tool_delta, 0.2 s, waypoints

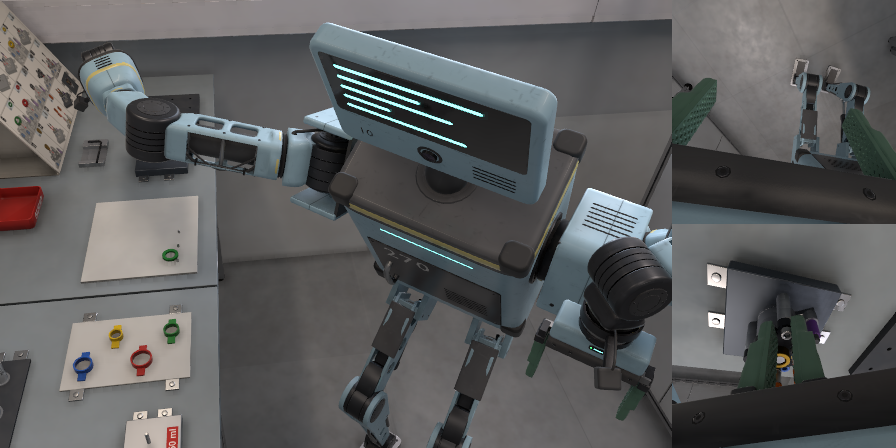R -450 867 1284, 16 98 13, -59 -1 81, 14. L 340 707 484, 0 100 0, -85 0 53, 110. Base. Camera 951, 2 66 75, 100 -3 0

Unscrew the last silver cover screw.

R499504500511500553510 L500501500 B500500500
